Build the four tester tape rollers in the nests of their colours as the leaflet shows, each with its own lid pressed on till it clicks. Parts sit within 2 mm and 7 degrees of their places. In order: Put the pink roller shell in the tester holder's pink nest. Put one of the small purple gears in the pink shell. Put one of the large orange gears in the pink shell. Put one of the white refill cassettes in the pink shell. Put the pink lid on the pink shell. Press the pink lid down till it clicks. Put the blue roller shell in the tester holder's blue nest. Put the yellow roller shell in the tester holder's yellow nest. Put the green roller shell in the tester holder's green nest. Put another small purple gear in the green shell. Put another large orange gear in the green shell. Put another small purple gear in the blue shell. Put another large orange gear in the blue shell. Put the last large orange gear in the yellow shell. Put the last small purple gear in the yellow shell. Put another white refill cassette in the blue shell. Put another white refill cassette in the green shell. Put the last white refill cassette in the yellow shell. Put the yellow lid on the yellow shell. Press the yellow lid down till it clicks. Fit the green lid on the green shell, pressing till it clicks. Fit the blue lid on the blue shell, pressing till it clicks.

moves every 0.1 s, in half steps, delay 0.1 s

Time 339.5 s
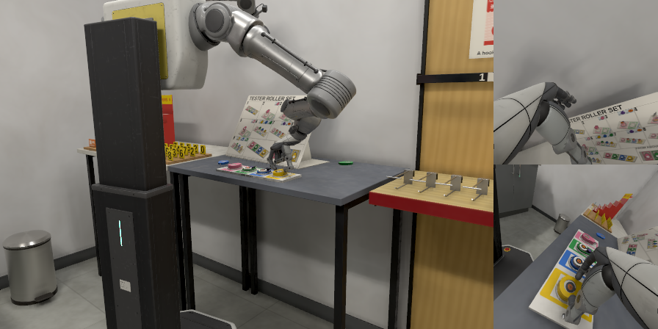C511 R527581617494600494428499569021t515524622i518574624m507548568r488547561e554509520 L516464711500600500450500414104t509510633i525388635m507387635r489387631e416405698

R498508497
R498510497
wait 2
Ri501487495
hold
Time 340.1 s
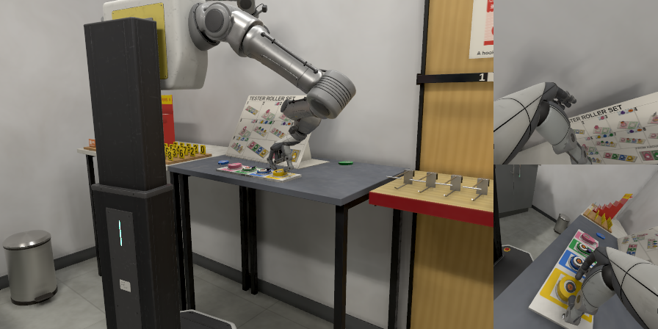C511 R527582617494600494428499569021t515524622i518574623m507548568r488547561e554509520 L516464711500600500450500414104t509510633i525388635m507387635r489387631e416405698

hold
R498504497
R498500497
R499496498
R498492497
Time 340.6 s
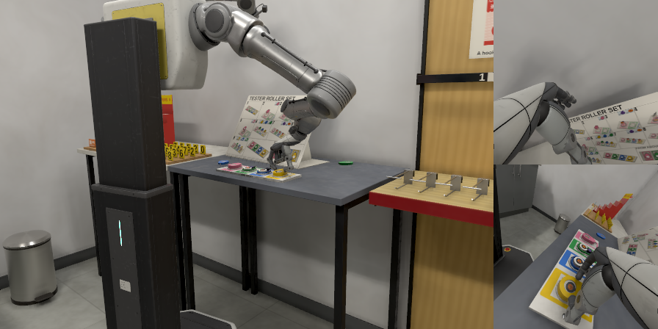C511 R527581616494600494428500569021t515524622i517574623m507548568r488547561e554509520 L516465711500600500450500414104t509510633i525388635m507387635r489387631e416405698

R496492498
hold
hold
hold
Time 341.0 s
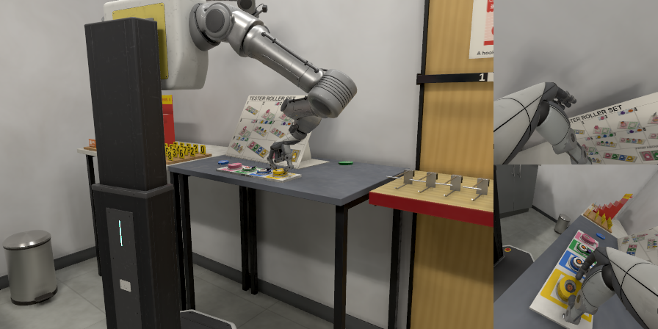C511 R527581616494600494428500569021t515525622i517574624m507548568r488547561e554509520 L516464711500600500450500414104t509510633i525388635m507387635r489387631e416405698

hold
R497494500
R497490500
R499490498
R499492498
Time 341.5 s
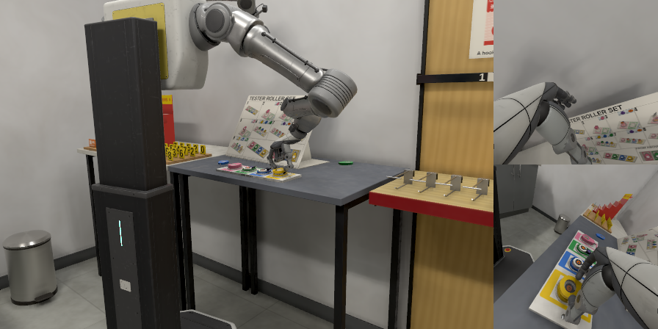C511 R527580616494600494428500569021t515525622i517574624m507548568r488547561e555508520 L516465711500600500450500414104t509510633i525388635m507387635r489387631e416405698

R497494500
hold
hold
hold
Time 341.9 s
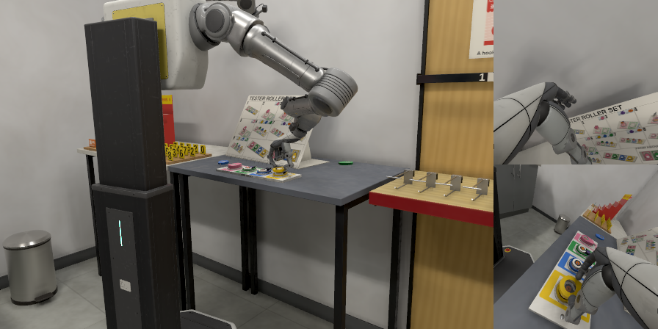C511 R527579616494600494428500569021t515525622i517574624m507548568r488547561e555508520 L516464711500600500450500414104t509510633i525388635m507387635r489387631e416405698

R502494503
R508490511
R519486523
R529488533
R536490540
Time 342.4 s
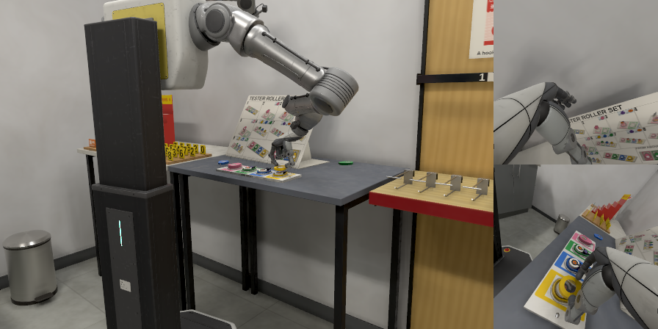C511 R529577619494600494428500569021t515525622i517574624m507548568r488547561e556507522 L516464711500600500450500414104t509510633i525388635m507387635r489387631e416405698

R536494540
R530496535
R523496528
R513498518
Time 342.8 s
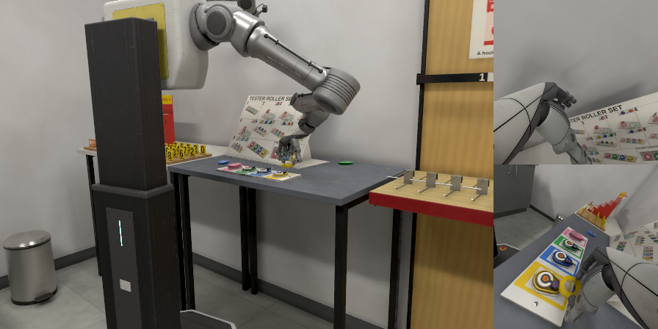C511 R537576627493600494428500569021t515525622i517574624m507548568r488547561e559507530 L516465711500600500450500414104t509510633i525388635m507387635r489387631e416405698

R507498510
hold
hold
hold
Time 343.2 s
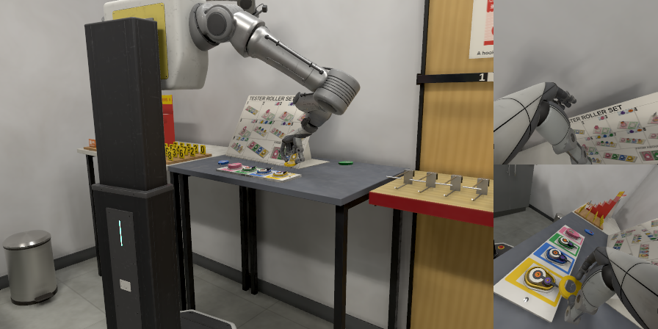C511 R539576630493600494428500569021t515525622i517574624m507548568r488547561e560508532 L516464711500600500450500414104t509510633i525388635m507387635r489387631e416405698

R493498493
R485498486500498500500
R474500474498498501500e492506486
R465500466497496502500
R459504460495496504500
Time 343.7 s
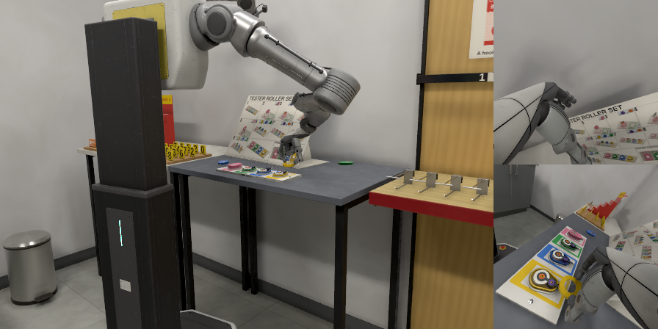C511 R537576627493600493427500569021t515525622i517574624m507548568r488547561e559508530 L516465711500600500450500414104t509510633i525388635m507387635r489387631e416405698

R458506459496496505500
R463510465496496505500
R471510474
R481508484498498501500
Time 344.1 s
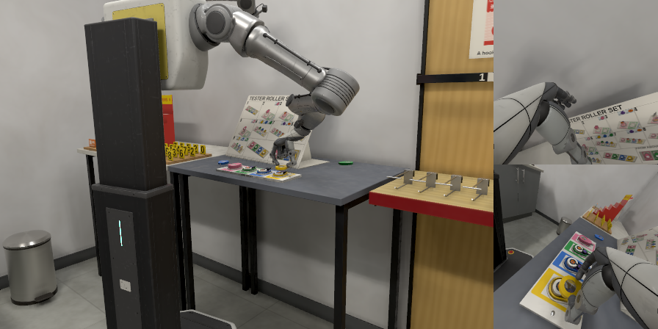C511 R529578619491599491425499567021t515525622i517574624m507548568r488547561e557508525 L516464711500600500450500414104t509510633i525388635m507387635r489387631e416405698

R490506493
R495502496498500501500
hold
hold
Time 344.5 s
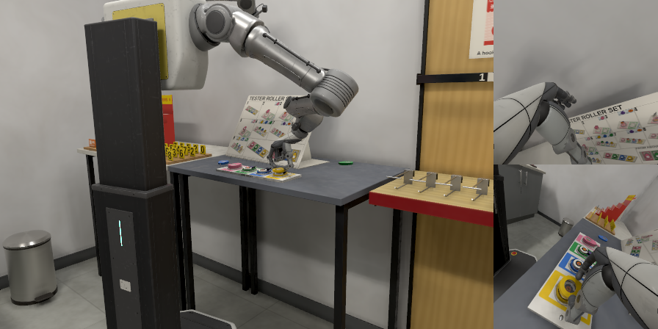C511 R527580617490599489425499566021t515525622i517574624m507548568r488547561e557508523 L516465711500600500450500414104t509510633i525388635m507387635r489387631e416405698

hold
R499500498
R499502498
R499504498
R497504500
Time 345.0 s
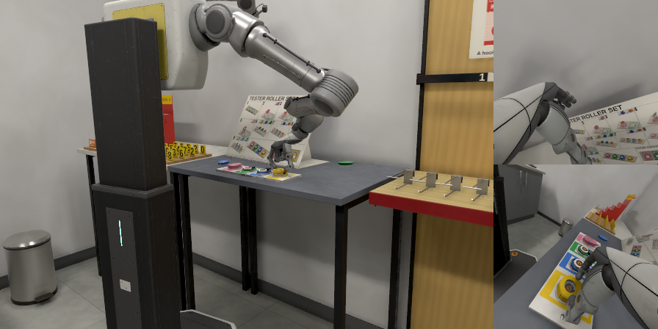C511 R527580617490599489425499566021t515525622i517574624m507548568r488547561e557508523 L516465711500600500450500414104t509510633i525388635m507387635r489387631e416405698

hold
hold
hold
hold
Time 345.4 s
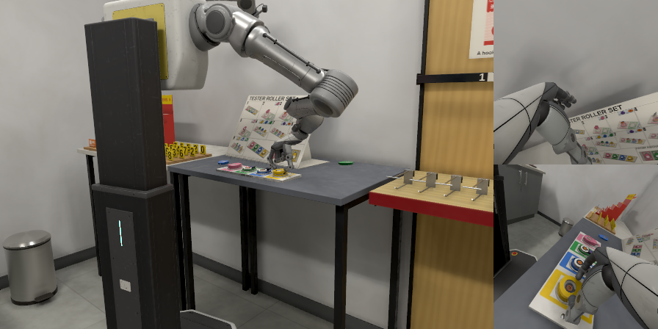C511 R527581617490599489425499566021t515525622i517574624m507548568r488547561e556509524 L516465711500600500450500414104t509510633i525388635m507387635r489387631e416405698

R499500498
R499502498
R497504500
R496504498
R497504500
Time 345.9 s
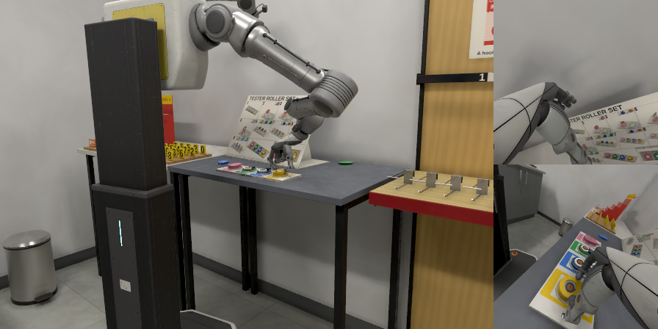C511 R527581617490599489425499566021t515525622i517574624m507548568r488547561e556509524 L516464711500600500450500414104t509510633i525388635m507387635r489387631e416405698

hold
hold
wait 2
R496502498t501507499i501493499
R496500498t500501500i500499500
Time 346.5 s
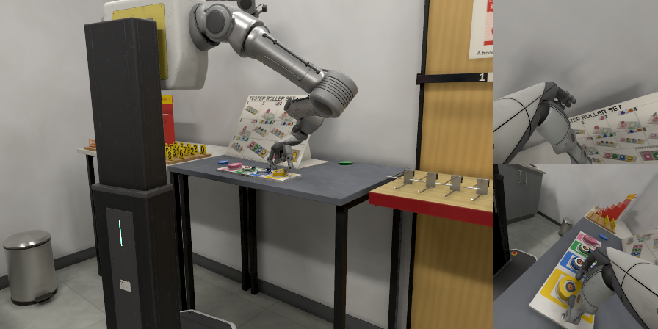C511 R527581617490599489425499566021t515524622i517574623m507548568r488547561e556509524 L516465711500600500450500414104t509510633i525388635m507387635r489387631e416405698

R496498498t500499500i500501500
hold
R499496498t500498500i500502500
R499494498t500498500i500502500
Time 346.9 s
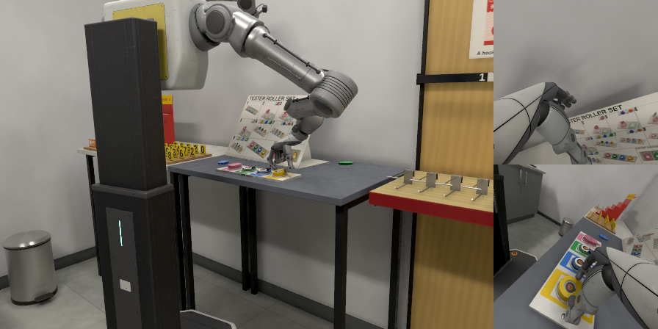C511 R527581617490599489425499566022t515524622i517575623m507548568r488547561e556509524 L516465711500600500450500414104t509510633i525388635m507387635r489387631e416405698

R500490503t499495500i499506500m500499502r500499502
R502488506t499493502i499509502m500499506r500498505
R513484515t499495503m500500506r501497507
R525486524m500500507r501498507
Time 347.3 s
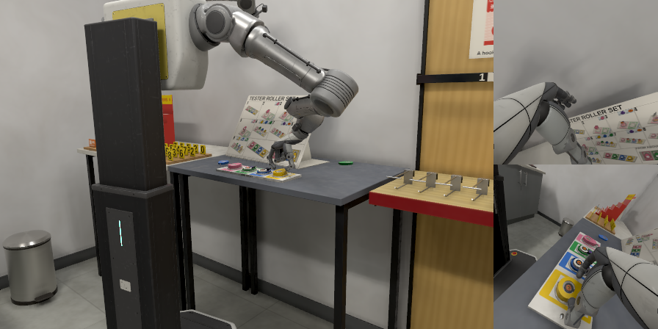C511 R527580617490599489425499566029t514519622i517581624m507547570r489545563e557508524 L516464711500600500450500414104t509510633i525388635m507387635r489387631e416405698

R535490534m500500506
R538494539m500499505r500500503
R533496533
R525496524
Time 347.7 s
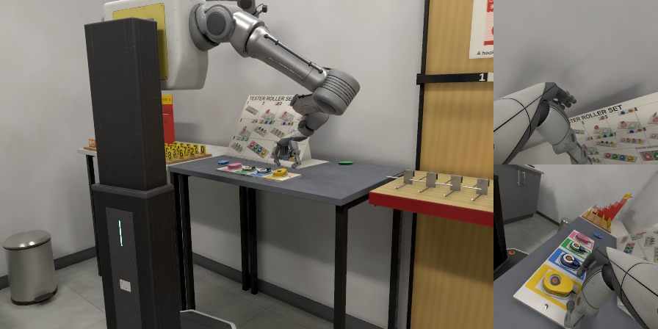C511 R534578624490599489425499566033t514517625i516585625m507547579r489543570e559508530 L516465711500600500450500414104t509510633i525388635m507387635r489387631e416405698

R513498515
R505498506
hold
hold
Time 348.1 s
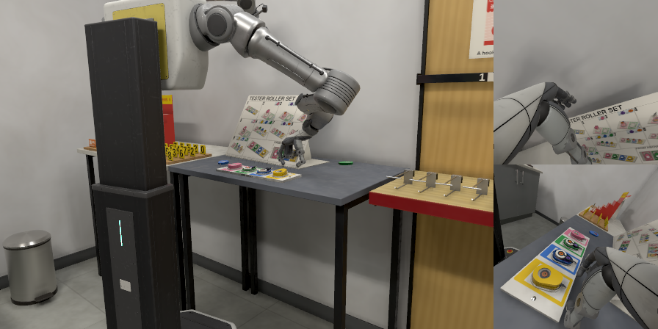C511 R538578627489599489425499566033t514517625i516585625m507547580r489543571e560508534 L516465711500600500450500414104t509510633i525388635m507387635r489387631e416405698

hold
R494498495500500497500
R487500489
R480504480503500498500
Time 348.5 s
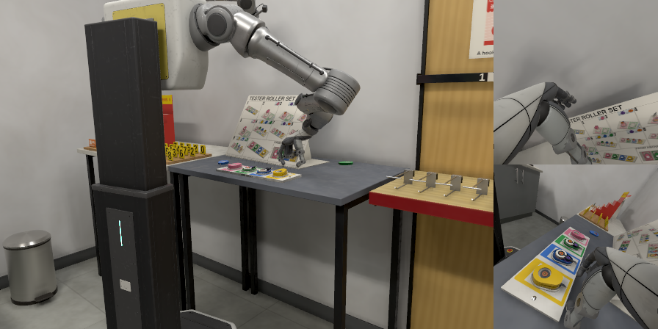C511 R538578627491599489425500566033t514517625i516585625m507547580r489543571e560508533 L516465711500600500450500414104t509510633i525388635m507387635r489387631e416405698

R475510472503500498500
R472514468503500498500
R475516472502500496500
R480514480502500496500
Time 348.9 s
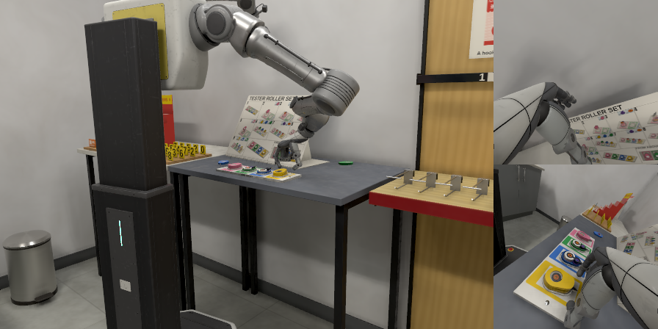C511 R533581621492599491425500566033t514517625i516585625m507547580r489543571e558508528 L516464711500600500450500414104t509510633i525388635m507387635r489387631e416405698

R486510488
R494504492
R498500494
R501498494
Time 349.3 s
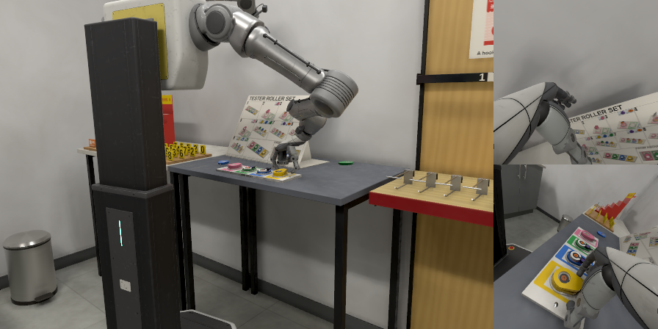C511 R532583619493599492425500566033t514517625i516585625m507547580r489543571e557509525 L516465711500600500450500414104t509510633i525388635m507387635r489387631e416405698

R500498497
R500498497
R500498497
hold
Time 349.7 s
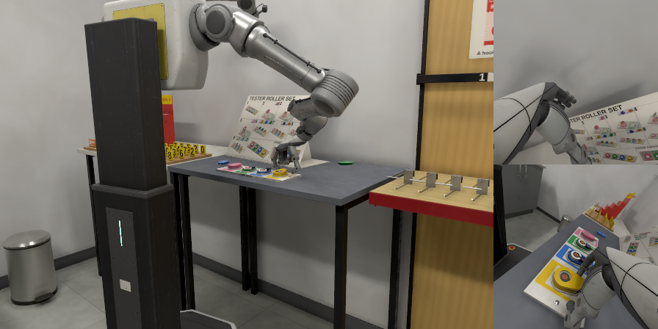C511 R532583618493599492425500566033t514517625i516585626m507547580r489543571e557508524 L516465711500600500450500414104t509510633i525388635m507387635r489387631e416405698

R499498498
R499498498
hold
hold
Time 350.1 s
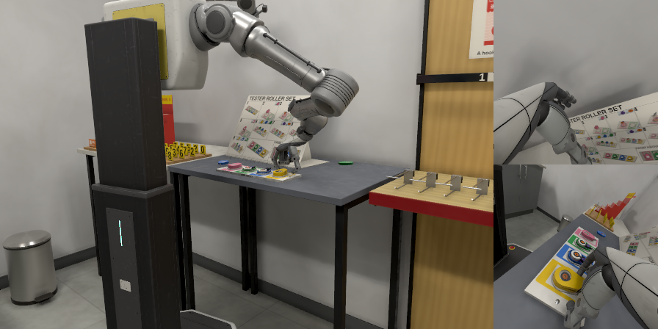C511 R532583618493599492425500566033t514517625i516585626m507547580r489543571e557508524 L516465711500600500450500414104t509510633i525388635m507387635r489387631e416405698

hold
Ri500500501
R499498498
hold
hold
